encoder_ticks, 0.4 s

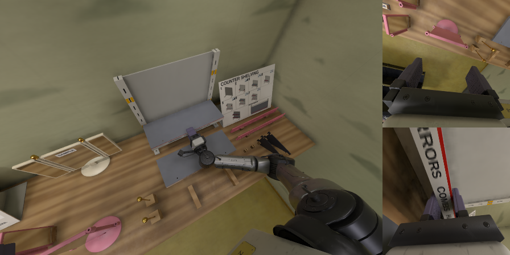R joints 10 39 -47 113 -59 -58 1, 505 -233 137, 99 -13 2, -2 0 100, 28. L joints -12 121 20 131 117 -76 46, 350 341 409, 0 0 -100, 0 -100 0, 94. Torso joints 382. Head -35 58. Camera 216 -39 737, 43 -30 -85, -57 -82 0
2159,2487,1516,3335,1382,1389,2063,28,1914,3420,2280,3538,3382,1188,2572,94,382,1651,2708

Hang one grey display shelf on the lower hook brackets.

2154,2482,1515,3319,1351,1396,2088,0,1912,3420,2281,3537,3382,1189,2572,94,382,1652,2708
